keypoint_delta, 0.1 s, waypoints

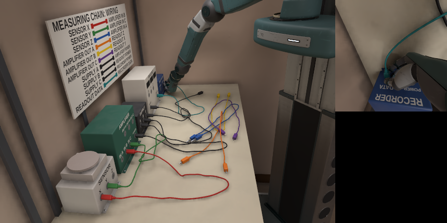R -59 520 1433, -53 14 84, -2 98 -18, 0, tips 16 39 124, 24 62 126, 5 42 118. Base. Camera 567, -4 44 90, 100 9 0

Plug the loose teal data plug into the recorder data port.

R495488498519519510517537498t500493500i499506500m501508502 B500500500
